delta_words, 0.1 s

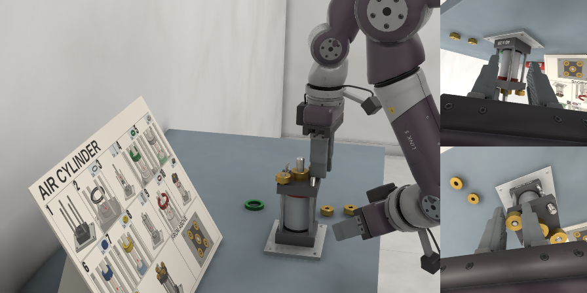R 185 492 1218, 0 100 0, -39 0 -92, 25. L 223 545 1084, -44 57 69, -85 0 -53, 42. Base. Camera 633, 0 35 94, 100 -1 0

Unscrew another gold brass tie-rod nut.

R right 1 away 5 ccw 28 close 25 L right 0 B500500500
